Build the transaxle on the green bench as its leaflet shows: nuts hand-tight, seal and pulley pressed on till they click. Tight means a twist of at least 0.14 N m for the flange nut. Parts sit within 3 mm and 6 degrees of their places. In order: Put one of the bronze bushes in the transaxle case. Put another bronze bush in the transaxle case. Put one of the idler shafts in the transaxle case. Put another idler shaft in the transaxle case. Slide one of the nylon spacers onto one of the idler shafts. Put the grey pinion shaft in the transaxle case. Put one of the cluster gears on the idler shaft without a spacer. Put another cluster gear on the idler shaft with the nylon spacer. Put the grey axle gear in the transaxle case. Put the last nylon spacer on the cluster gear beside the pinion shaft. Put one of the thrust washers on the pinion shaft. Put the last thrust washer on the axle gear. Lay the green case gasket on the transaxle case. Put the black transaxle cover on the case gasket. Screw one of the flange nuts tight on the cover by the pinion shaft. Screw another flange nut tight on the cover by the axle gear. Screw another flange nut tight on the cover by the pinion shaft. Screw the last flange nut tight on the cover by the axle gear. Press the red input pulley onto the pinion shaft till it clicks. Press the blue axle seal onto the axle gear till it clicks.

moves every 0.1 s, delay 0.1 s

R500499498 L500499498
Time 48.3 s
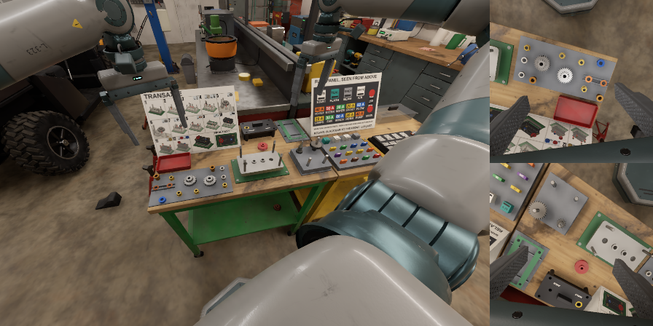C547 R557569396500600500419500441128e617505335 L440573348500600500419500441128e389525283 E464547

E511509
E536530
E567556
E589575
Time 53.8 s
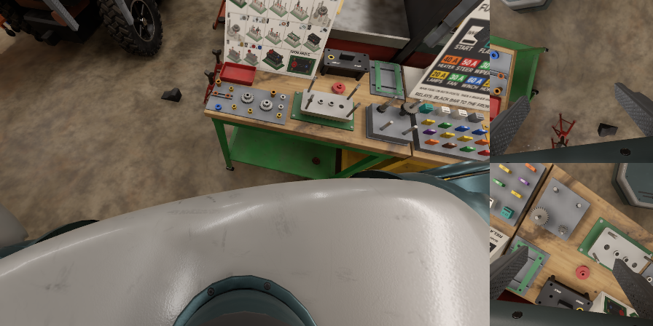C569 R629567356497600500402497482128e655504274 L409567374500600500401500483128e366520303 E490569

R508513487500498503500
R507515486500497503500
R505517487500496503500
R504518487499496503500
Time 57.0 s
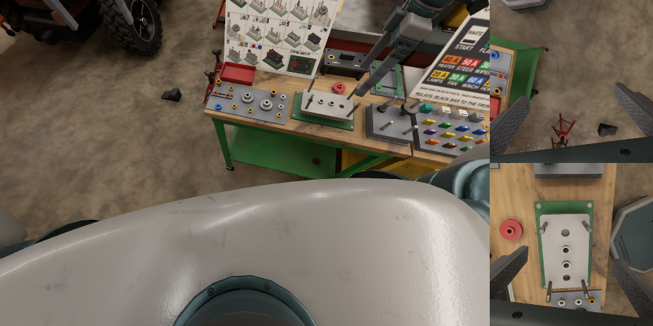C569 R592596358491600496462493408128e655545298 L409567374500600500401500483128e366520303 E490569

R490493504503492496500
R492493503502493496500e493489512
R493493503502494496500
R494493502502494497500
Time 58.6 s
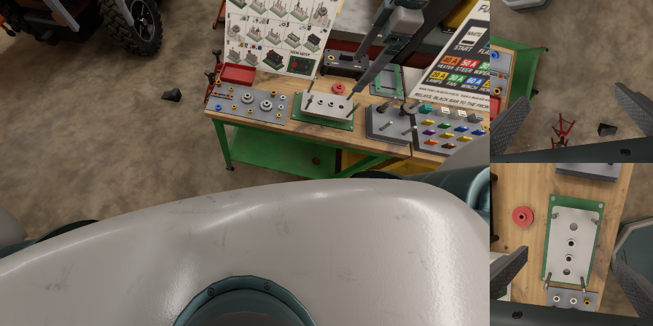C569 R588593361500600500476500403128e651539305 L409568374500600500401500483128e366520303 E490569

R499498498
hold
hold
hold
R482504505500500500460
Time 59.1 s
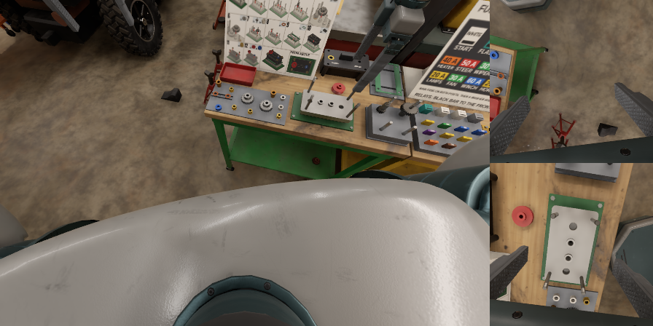C569 R587593361500600500476500403128e651539305 L409568374500600500401500483128e366520303 E490569

R463509511500500500460
R446513517500499500460e467497546
R439514520500499500460
R438513520500500500472
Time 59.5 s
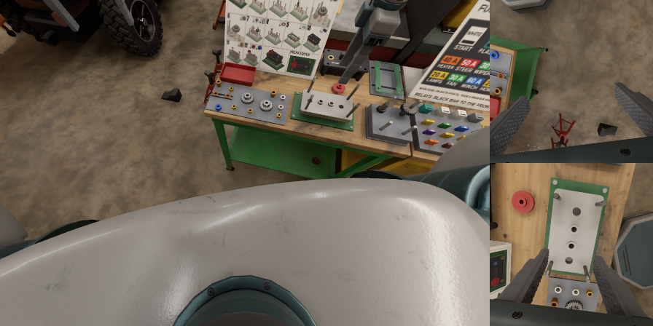C569 R576595365500600500476500403054e646538313 L409567374500600500401500483128e366519303 E490569

R438512520
R438513519
R439515519
R445518518e456504537
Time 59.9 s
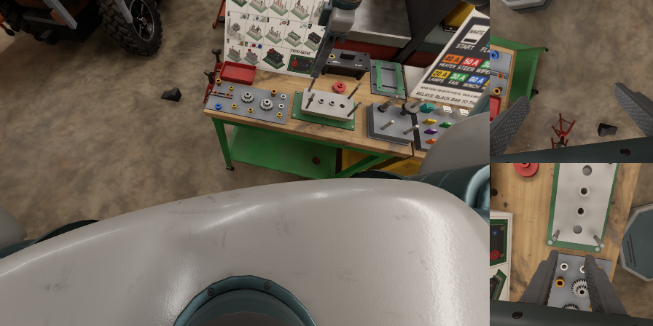C569 R556599372500600499476500403040e632537329 L409566373500600500401500483128e366519303 E490569

R452520515
R458521513
R461523511
R468526509
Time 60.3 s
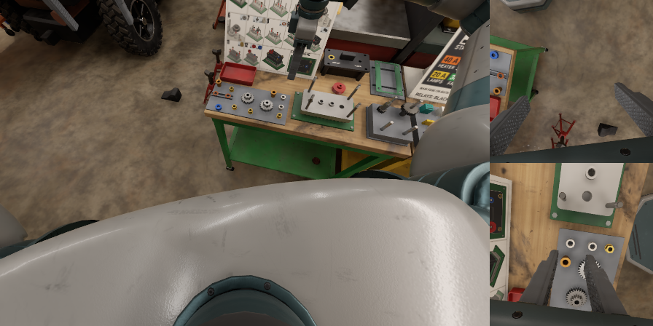C569 R541607377500600499476499403040e619539340 L409567373500600500401500483128e366520303 E490569

R476531507
R483533505
R487533504
R490523502
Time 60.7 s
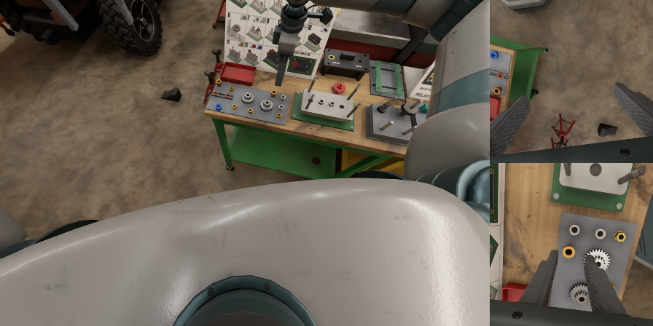C569 R532618380500600499476499403040e610546345 L409567373500600500401500483128e366520303 E490569

hold
hold
hold
hold
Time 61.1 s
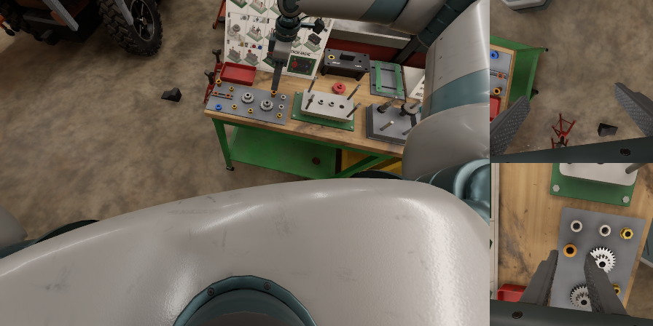C569 R531622380500600500476500403040e608548346 L409567373500600500401500483128e366520303 E490569

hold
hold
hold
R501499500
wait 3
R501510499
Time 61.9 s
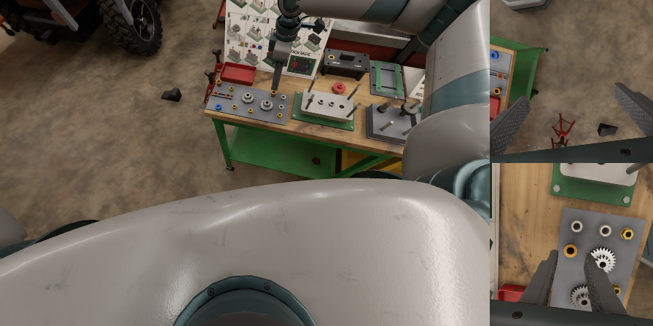C569 R531621380500600500476500403040e609548346 L409567373500600500401500483128e366520303 E490569

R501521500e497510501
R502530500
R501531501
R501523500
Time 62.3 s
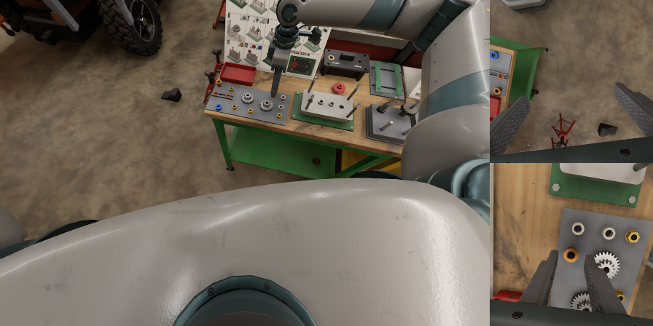C569 R531628381500600500476500403040e608550346 L409567373500600500401500483128e366520303 E490569

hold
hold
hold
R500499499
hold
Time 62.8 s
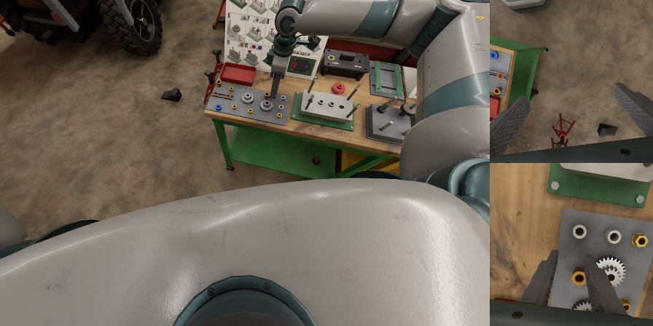C569 R531633381500600500476500403040e608554346 L409568373500600500401500483128e366520303 E490569

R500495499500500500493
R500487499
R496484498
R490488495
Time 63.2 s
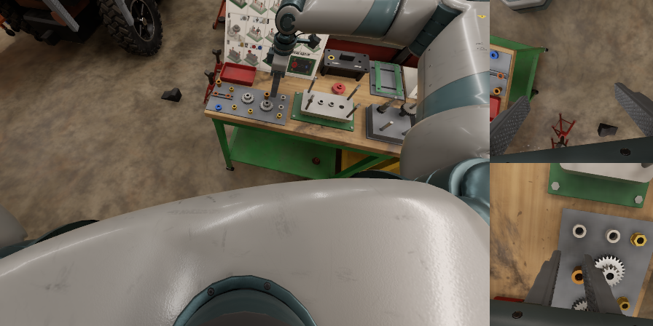C569 R531631381500600500476500403033e608553346 L409568373500600500401500483128e366520303 E490569

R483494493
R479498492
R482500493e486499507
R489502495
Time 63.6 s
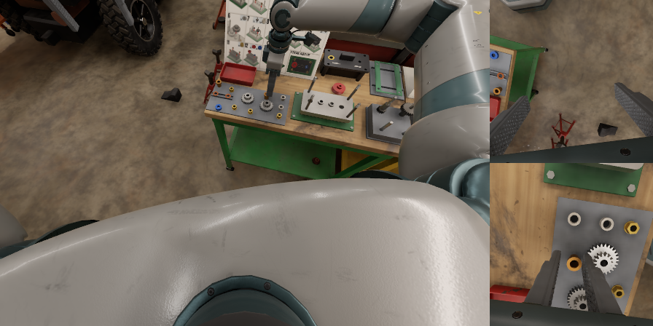C569 R526629379500600500476500403033e605552347 L409568373500600500401500483128e366520303 E490569

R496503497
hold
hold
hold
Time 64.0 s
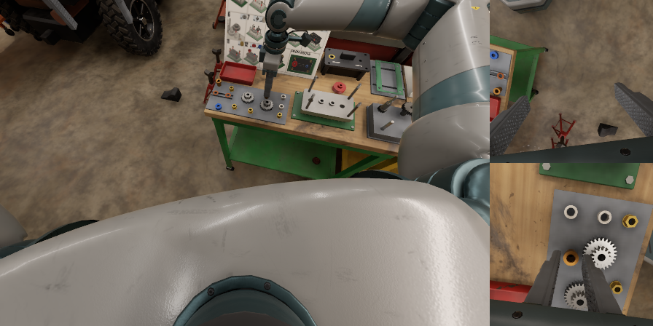C569 R524629378500600500476500403033e603551348 L409566373500600500401500483128e366519303 E490569

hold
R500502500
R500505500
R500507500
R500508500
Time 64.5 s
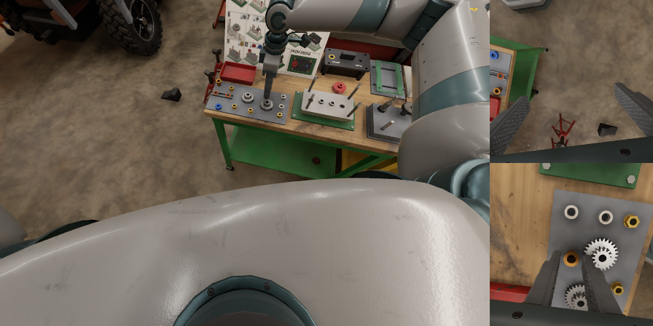C569 R524630379500600500476500403033e603551348 L409566373500600500401500483128e366519303 E490569

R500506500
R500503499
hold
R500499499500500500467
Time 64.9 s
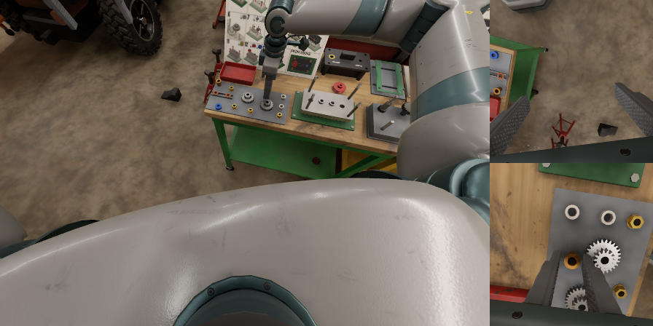C569 R524632379500600500476500403033e603553348 L409566373500600500401500483128e366519303 E490569

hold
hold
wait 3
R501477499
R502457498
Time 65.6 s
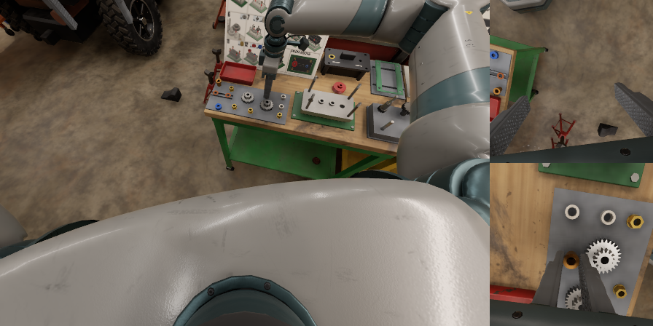C569 R524632379500600500476500403023e603553349 L409566373500600500401500483128e366519303 E490569

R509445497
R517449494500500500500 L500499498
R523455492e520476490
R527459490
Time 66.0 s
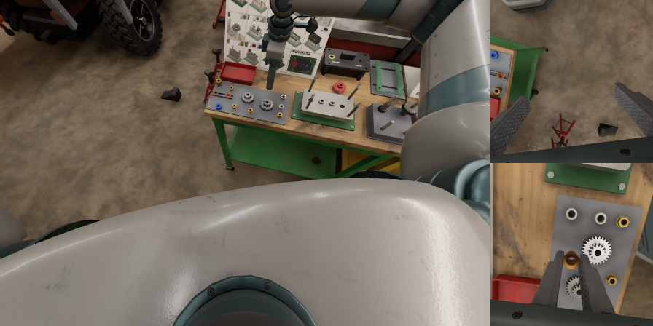C569 R527617378500600500476500403023e608544346 L409566373500600500401500483128e366519303 E490569

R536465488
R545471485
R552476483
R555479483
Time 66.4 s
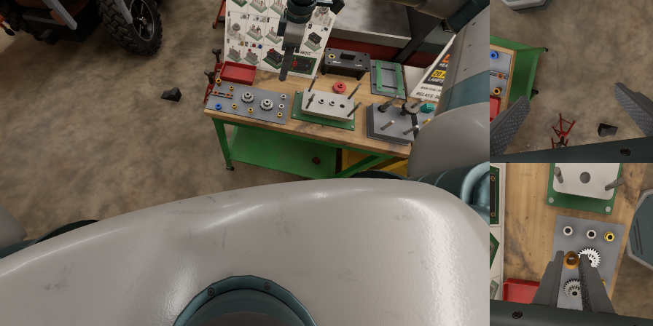C569 R539605374500600500476500403023e620539339 L409566373500600500401500483128e366519303 E490569

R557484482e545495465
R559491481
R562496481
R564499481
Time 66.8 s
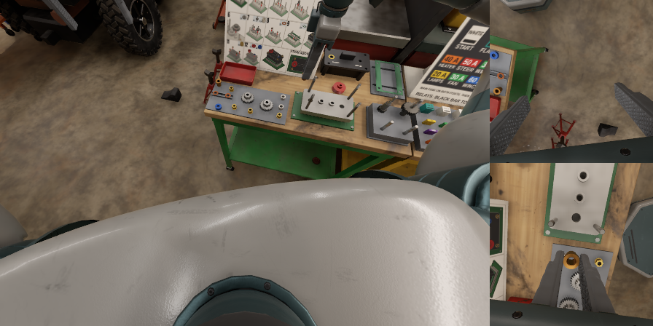C569 R555602370499600500476500403023e631538330 L409567373500600500401500483128e366520303 E490569

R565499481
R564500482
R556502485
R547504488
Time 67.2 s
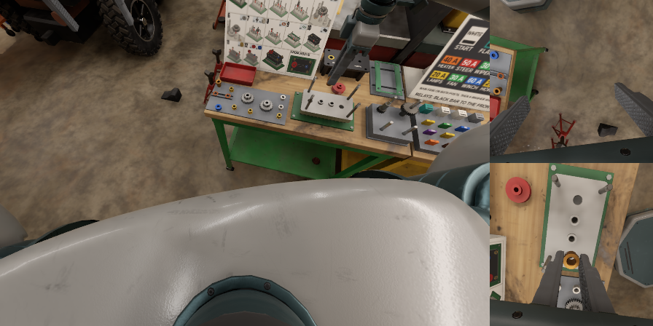C569 R576602364499600500476500403023e645541314 L409567373500600500401500483128e366520303 E490569

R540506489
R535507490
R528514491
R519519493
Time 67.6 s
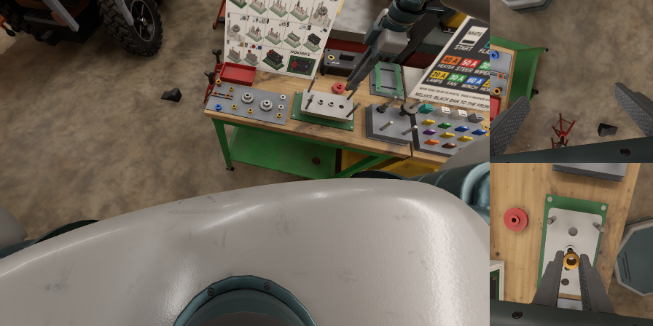C569 R590604360500600500476500403023e653543302 L409567374500600500401500483128e366520303 E490569

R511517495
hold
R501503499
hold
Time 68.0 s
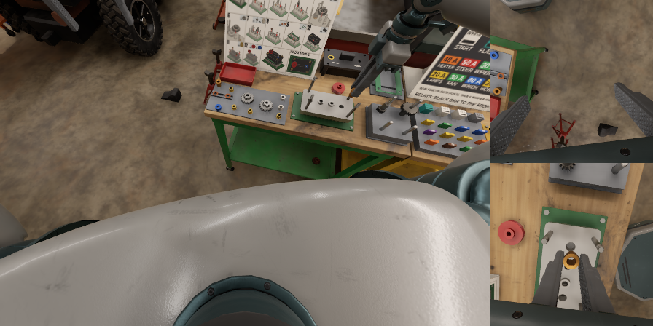C569 R595609359500600500476500403023e655544298 L409567374500600500401500483128e365520303 E490569

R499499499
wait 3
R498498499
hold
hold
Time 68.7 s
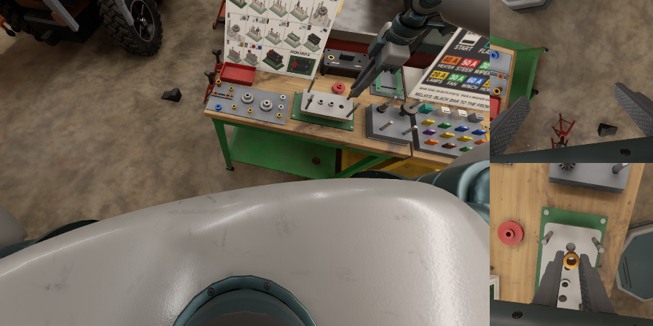C569 R595610359500600500476500403023e655544298 L409567374500600500401500483128e366520303 E490569

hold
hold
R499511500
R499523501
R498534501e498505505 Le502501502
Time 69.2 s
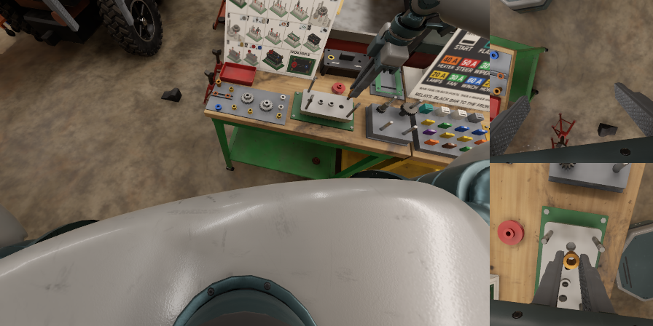C569 R595611359500600500476500403023e655544298 L409567374500600500401500483128e366520303 E490569

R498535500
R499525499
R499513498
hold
